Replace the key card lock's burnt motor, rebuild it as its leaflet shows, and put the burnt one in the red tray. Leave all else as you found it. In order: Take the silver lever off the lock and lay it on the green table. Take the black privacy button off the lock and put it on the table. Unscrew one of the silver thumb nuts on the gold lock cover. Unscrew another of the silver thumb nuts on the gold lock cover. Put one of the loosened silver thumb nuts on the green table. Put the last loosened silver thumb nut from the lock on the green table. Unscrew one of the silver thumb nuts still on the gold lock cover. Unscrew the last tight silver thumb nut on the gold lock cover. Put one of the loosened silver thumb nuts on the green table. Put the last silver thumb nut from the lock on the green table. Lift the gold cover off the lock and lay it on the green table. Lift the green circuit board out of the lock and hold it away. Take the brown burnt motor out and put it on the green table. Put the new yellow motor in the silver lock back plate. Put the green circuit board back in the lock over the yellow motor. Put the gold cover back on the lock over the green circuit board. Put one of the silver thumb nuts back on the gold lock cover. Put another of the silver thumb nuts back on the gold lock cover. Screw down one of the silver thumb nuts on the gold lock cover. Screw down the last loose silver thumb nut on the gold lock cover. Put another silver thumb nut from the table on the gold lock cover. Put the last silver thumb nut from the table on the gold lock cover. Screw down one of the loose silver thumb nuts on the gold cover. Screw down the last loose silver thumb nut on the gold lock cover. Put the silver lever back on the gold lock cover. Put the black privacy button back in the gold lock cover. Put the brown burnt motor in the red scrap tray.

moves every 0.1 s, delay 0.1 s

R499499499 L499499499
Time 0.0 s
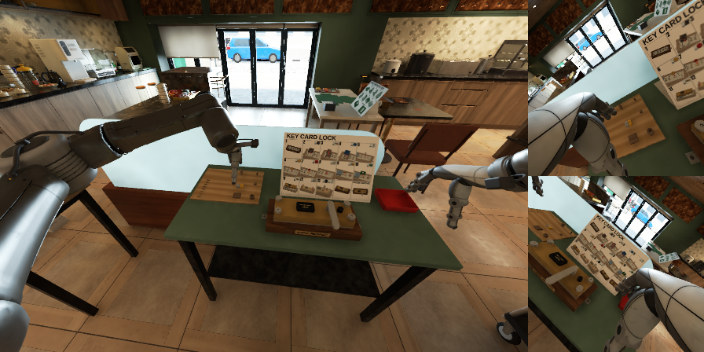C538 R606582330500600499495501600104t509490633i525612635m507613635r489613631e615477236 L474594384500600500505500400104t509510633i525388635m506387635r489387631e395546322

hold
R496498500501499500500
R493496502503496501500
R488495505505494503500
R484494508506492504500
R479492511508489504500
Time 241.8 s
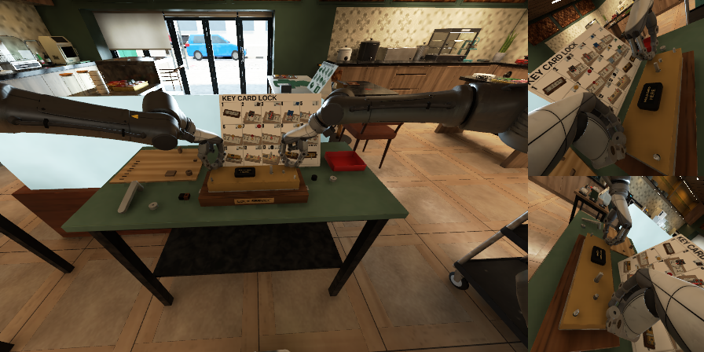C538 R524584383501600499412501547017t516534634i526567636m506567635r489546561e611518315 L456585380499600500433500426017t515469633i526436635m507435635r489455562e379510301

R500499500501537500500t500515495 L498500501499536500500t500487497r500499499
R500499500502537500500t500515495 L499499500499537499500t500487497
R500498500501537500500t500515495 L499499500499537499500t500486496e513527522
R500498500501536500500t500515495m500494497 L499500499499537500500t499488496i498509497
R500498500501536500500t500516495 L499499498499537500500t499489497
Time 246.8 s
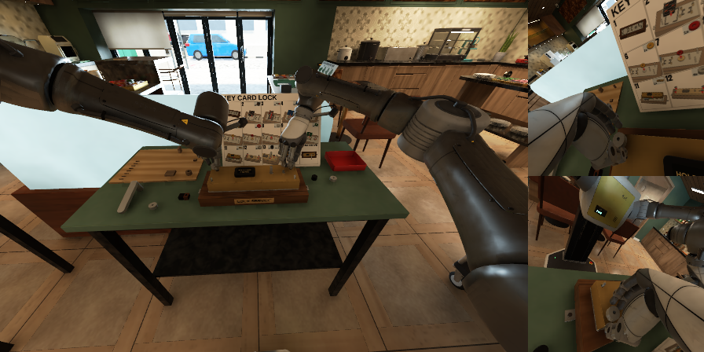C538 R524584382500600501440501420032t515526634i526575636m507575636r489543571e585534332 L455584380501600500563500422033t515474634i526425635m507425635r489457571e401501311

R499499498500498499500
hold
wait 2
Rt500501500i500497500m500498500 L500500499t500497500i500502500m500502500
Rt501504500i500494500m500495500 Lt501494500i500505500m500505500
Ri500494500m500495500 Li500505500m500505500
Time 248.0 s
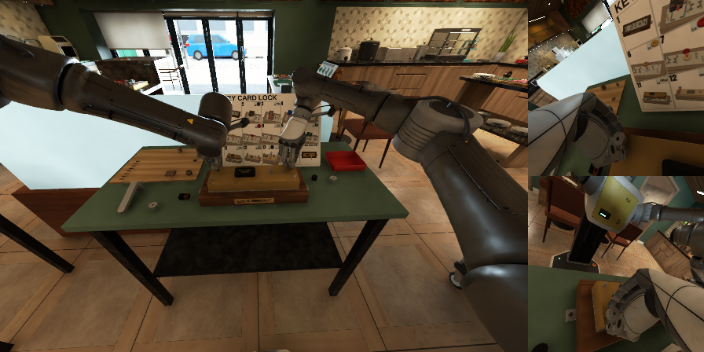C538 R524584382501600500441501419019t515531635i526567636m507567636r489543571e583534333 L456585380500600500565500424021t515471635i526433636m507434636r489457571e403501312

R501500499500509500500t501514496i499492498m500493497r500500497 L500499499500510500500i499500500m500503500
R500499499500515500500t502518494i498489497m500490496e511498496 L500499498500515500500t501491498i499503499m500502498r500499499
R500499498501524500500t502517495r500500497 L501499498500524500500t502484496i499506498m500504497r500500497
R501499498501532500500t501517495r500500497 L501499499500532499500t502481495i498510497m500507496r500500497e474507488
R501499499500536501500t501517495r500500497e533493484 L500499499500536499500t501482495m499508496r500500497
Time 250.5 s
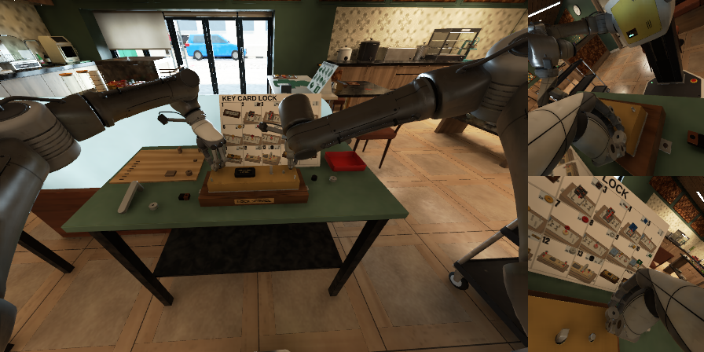C538 R524585382499600500543500590017t516533634i526566636m507565635r489547560e591508322 L456585380501600500423501563016t516466634i527434636m507435635r489453560e399531322

Rt501518495 Lt499487496
Rt501518495 Lt499487496
R500499499500500500500t501518495 Lt499487496
Rt501518495 Lt498487496
Rt501518494 L500499499500500500500t498487496
Rt501518494 Lt498487496
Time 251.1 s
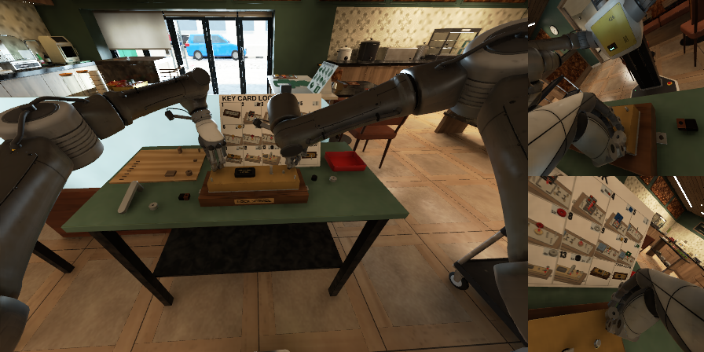C538 R524585382500600500559500581017t516533634i526566636m507565635r489547560e586507324 L456585380501600500436501577015t516466634i526434636m506436635r489453560e405532325

Rt501518494 Lt498487496
Rt501518495 Lt498487496
Rt501516495i499492497m499495498 Lt498489497i498511496m500507497
R500499500500499500500t500507498i499496499m500498499 L500499499500499501500t499495499i499505499m500503499
R500499500500498500500t500499500i499500500m501500500 L499498499500497501500t500501500i500499500m500499500
R500498499500495500500i500501500m500501500 L499498499500494501500
R500498499500492500500i500501500m500501500 L500498499500492500500t500501500
R500497499500487500500t500500499i500501500m500501500 L500497498500487500500t500501500i499500500m500500499
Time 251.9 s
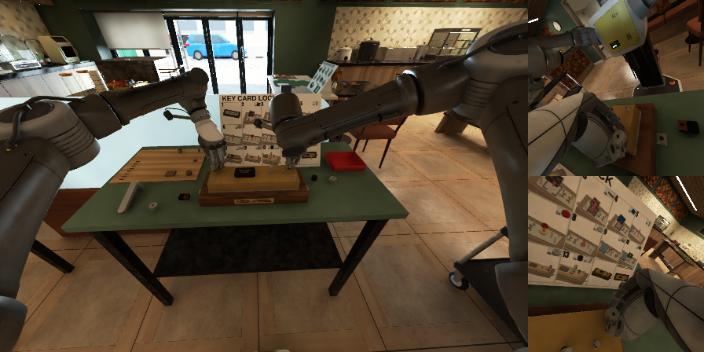C538 R524584382500600500555500584020t515531635i526567636m507567635r489547560e587507323 L456585380500600500432500573019t516467634i527432636m506433636r489453560e404532324

R500497499500482500500t500498500i500502500m500502500 L500497498500482500500t500502500i499499500m500499500
R501497499500472500500t499495500i500507500m500506500r500499502 L500497499500472500500t499506500i499494499m500493499r500501502e477494487
R500499499500461500500t499494500i500507500m500507500r500499505e533508487 L500498499500461500500t499506500i499492498m501491499r500502505
R500499499500455501500t500497500m500506500r500499506 L500498498500455499500i499494499m501494500r500501506
R501499499500454501500r500499506e533510485 L500498498500453499500t500501500i500498500r500501506e466483472
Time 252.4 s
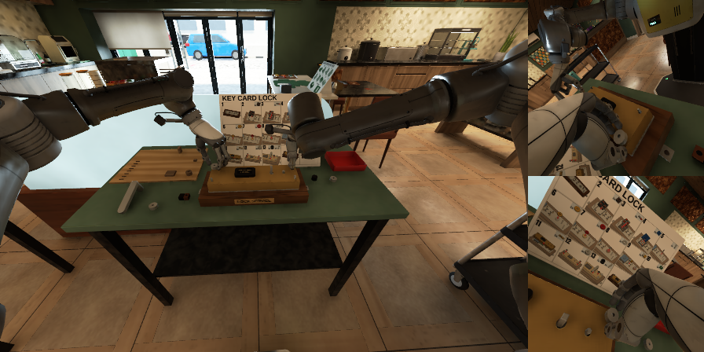C538 R524584383501600499506501600032t514525634i526574636m507574635r489546564e598509319 L455584380499600500405499531032t515473634i526425635m506425635r489455564e392528318

R501499499500453501500t500501500r500499505 L500499498501453499500i500501501r500501505
R502499499500453501500r500498504 L500499498501453499500r500502504e481469473
R502499499500456501500 L500499498501455499500
R501498500500460501500 L501498498501458499500
R500498500500462501500r500500501e501517507 L501499498501461499500r500500501e513459488
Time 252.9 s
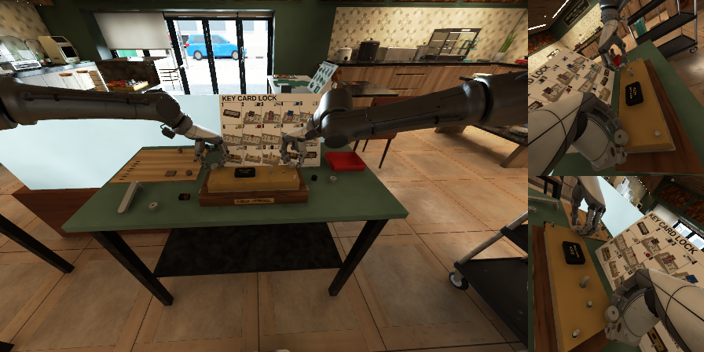C538 R524584383502600500429502571033t515526634i526575636m507576635r489543571e610511313 L455584380499600499414499449033t515474634i526425636m507425635r489457571e380514304

R499498500499464501500e503535513 L500499498501464500500e513469492
R501499499499465501500 L501499497500466500500e502495499
R500499499499462500500 L501500498501462500500
R498499498499457500500 L500500499501456500500
R498499498498454500500 L501498499501454500500
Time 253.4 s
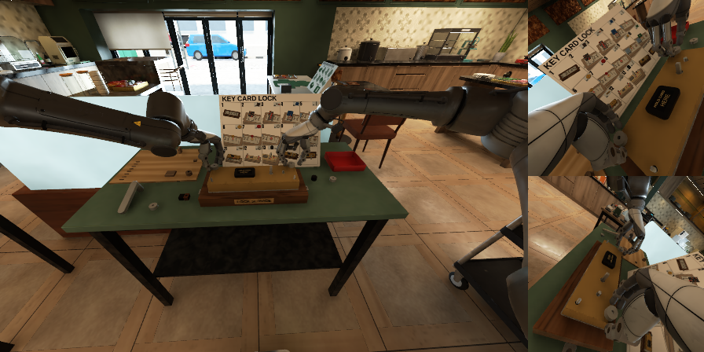C538 R524584383501600501400501509033t515526634i526575636m507576635r489543571e610524318 L455584380500600499468499405033t515474634i526425636m507425635r489457571e382504300

R499499499498453500500 L501498500501453501500
R499500499499453499500 L501499500501453501500
R499500498499453499500e448510524 L501499499500454501500e543491522
R499501497499461498500e453500518 L501500498500462501500
R499501497499472498500 L500501498500472502500
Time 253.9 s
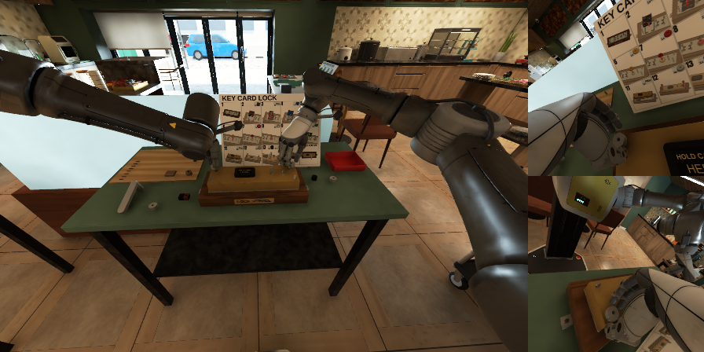C538 R524584382499600501428500430033t515526634i526575636m507576635r489543571e591534330 L456584380501600500550499413033t515474634i526425636m507425635r489457571e396501308

R499500497499484498500 L500501498499484502500
R500500498
L500500498500499501500
hold
L500499499
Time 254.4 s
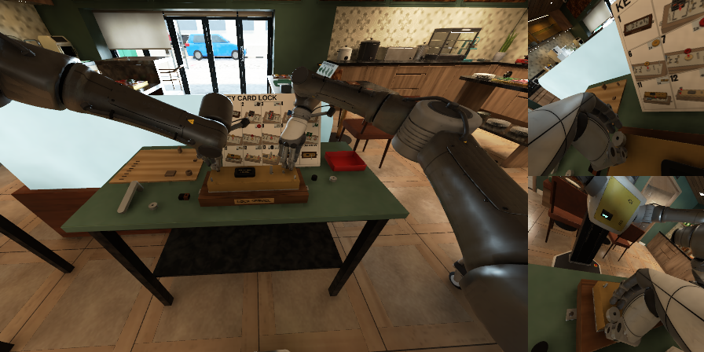C538 R524584382501600501444501417033t515526634i526575636m507576635r489543571e582534333 L456585379500600500566500425033t515474634i526425636m507425635r489457571e404500312

Rt500501500i500497499 Li500501500m500501500
Rt501504500i500494499m500496500 Lt500497500i500505500m500504500
R499499499t501505500i500494500m500495500 Lt501496500i500506500m500505500
Rt501505500i500496500m500495500 Li500506500m500505500
R500499499500501500500t501504500i500495500m500495500 L500499499500501500500t500497501i500506500m500505500
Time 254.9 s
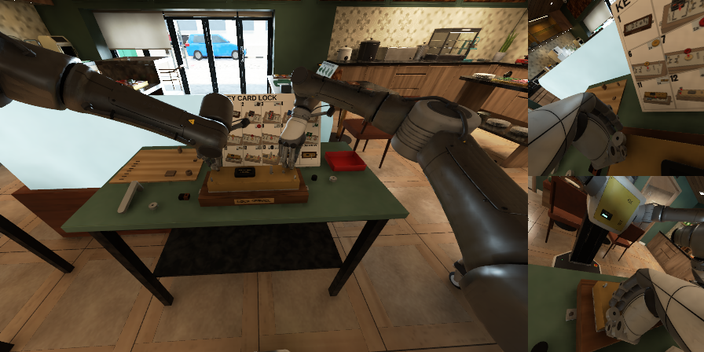C538 R523584382501600500443501418024t515530634i526570635m507571635r489543571e582534333 L456585380500600500566500425025t515471634i526430636m507429635r489457571e404500312

Rt501504500i500495500m500495500 Lt500497501i500506500m500505500
R500499498500502500500t500499500i499500500m500495500 L500500499500502500500t500499500i500506500m500505500
R500499499500503500500t500502499i499498499m500499499 L499500499500503500500t500498499i500502499m500501499
R501500499500504500500t501510497i499495498m500497498r500500498 L499500499500504500500t501491497i499504498m500503498r500500499
R501500499500508500500t501514496i499493498m499496497r500500497 L500499498500508500500t502484496i499506498m500505498r500500497
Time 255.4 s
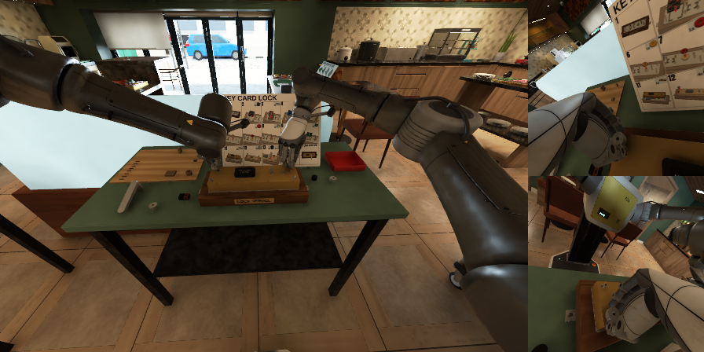C538 R523584382501600500440501420020t515531634i525567635m507568635r489543571e583534333 L456585380500600500563500423019t515470634i526436636m507433635r489457571e403500312

R500499499501513500500t501513497m499495498r500500497 L500499498500513500500t502480494i498508497m500507497
R500499498501521500500t501514497i499492498m499494498r500500497e519495493 L500499499500521500500t502482495r500500497
R500499498500530501500t501515496i499491498m500493498r500500497 L499498500500530499500t501483495m499508497r500500497
R500499498500536501500t501516495i499491497r500500497 L499498499500536499500t501483495r500500497e470508486
R500499499500537501500t501517495r500500497 L499498499500537499500t501482495r500500497
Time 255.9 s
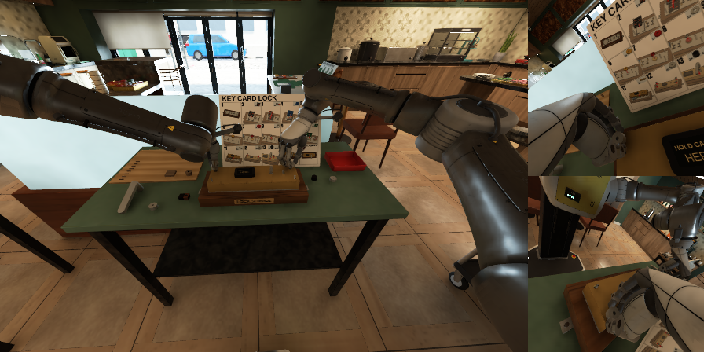C538 R523584382502600500415501448017t516533634i526566636m507567635r489543566e592532330 L456585380500600499530500405017t516468634i525436635m507434635r489457567e395503308

R501499499501537501500t501517495r500501497 L499498499500537499500t501482495r500499497
R500499499501537501500t501516495r500501497e526485481 L499498499501537499500t501483495r500499497e479507487
R500499499501536501500t501516495 L499498499501537499500t501483495r500499497
R500499499501537501500t501516495r500501498 L498499499500537499500t501483495i499509497r500499498
R500499499501537501500t501516495e510474484 L498499500500536499500t501483495
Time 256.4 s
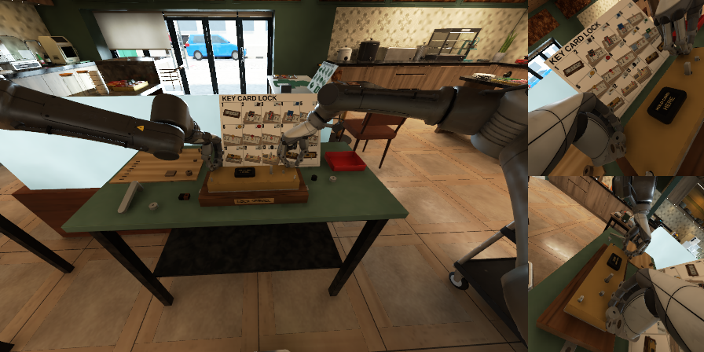C538 R524584383502600500401502513017t516534634i527566635m507567635r489544562e607525320 L456585380499600499463499407016t516467634i525435635m506434635r489456562e383505301

R501499499501535501500t501516495r500501499 L498498500500535499500t501484495r500498499
R500499499501535500500t501516495r500502499 L498498501500535500500t500484495
R500499499500536500500t501516495 L499499501500536500500t500484495
R500499499500536500500t501516495 L499499500500536499500t500484495
R499499500501536501500t501516495 L499499500500537499500t500484495
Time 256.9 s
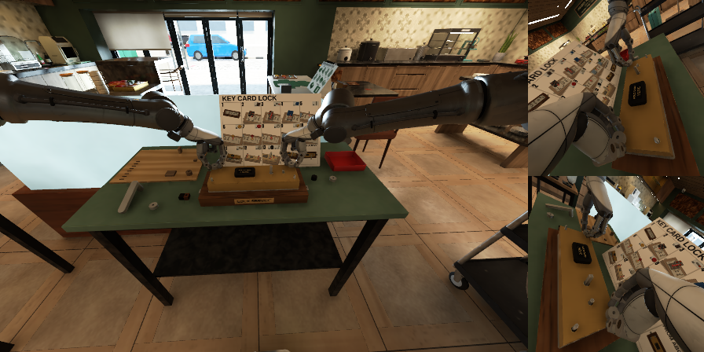C538 R524584383501600499431502572017t516534634i527567635m507567635r489547560e610512313 L456585380499600500414499450016t516467634i526435635m506434635r489453560e380510302

R499499500501537501500t501516495 L499499500500537499500t500484495e510531523
R500499500501537500500t501516495 L500498500499537499500t500485496i497510497
R500499500501536499500t501516495 L500498500499537500500t500485496
R500499500500536500500t501516495e474494514 L500499500500537500500t500484496e528520526
R500499500500537500500t501517495 L500499500500537500500t500485495i498511496
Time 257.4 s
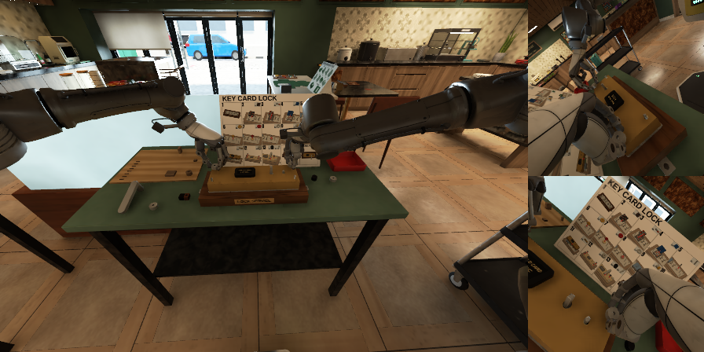C538 R524585383500600500491500600017t516533634i526566635m507566635r489547560e606512316 L456585380500600500401500515016t516466634i526434636m506434635r489453560e385525312

R500499500500537499500t501517495i498492498 L500498500500537500500t500485495
R500499500500537499500t501517495 L500499500499537501500t499485495e540511523
R500499500500537499500t501517495e462494514 L501499500499537501500t499486495
R500499499500527499500t501517495 L501498500500527501500t499486495
R500498499500513499500t501517495i498493498 L500498500500512501500t499486495
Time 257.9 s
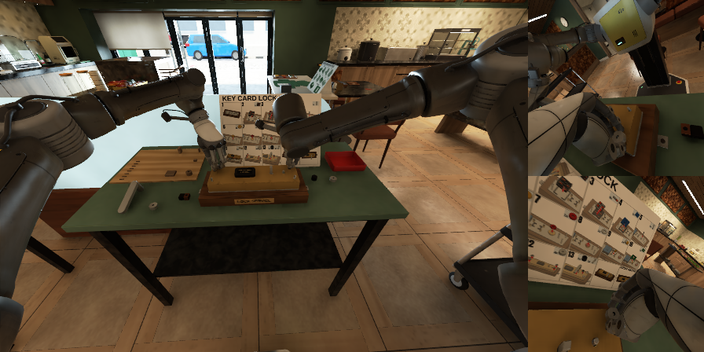C538 R524584383499600501554500584017t516532634i526565635m507566635r489547560e590508323 L456585380501600499432501573016t516466634i526434636m506434635r489453560e402531323

Rt501518494 L500498499500503501500t499486496i498512496
Rt501518494 Lt499486496
Rt501517495 Lt499487496i498511496
R500499499499499499500t500508498i499497499m500497499 Lt499493498i498505498m500504498
R501499499499497499500t500499500i501500500m500500501 L500499499500498500500t500500499i500499500m500500501
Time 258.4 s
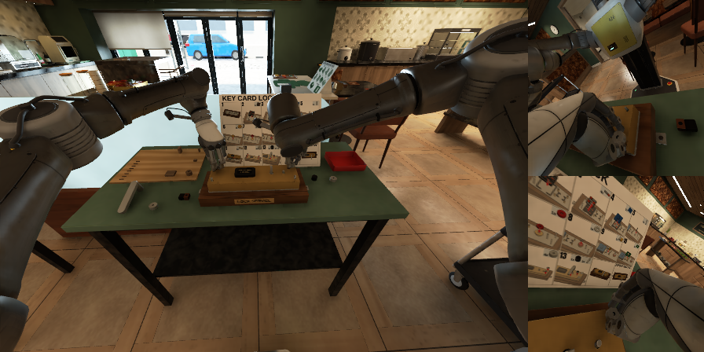C538 R524584382499600501559500580017t516532634i525566636m507566635r489547560e586507324 L456585380500600499436501577016t516466634i527435635m506434635r489453560e405532324

R501498499499495500500i500501500m500501500 L500498500500495500500t500501500m500499500
R500498499500493500500 L500498499500492500500i500499500
R500498499500489500500t500500499i499501500m500501499 L500497499500488500500t500501500m500500499
R500498499500484500500t500499500i500502500m500502500 L500497499501484500500t500501500i499499500m500499500
R501498499500474500500t499495500i500506500m500506500r500499501 L501497499501475500500t499505500i499495500m500494500r500501501e479494489
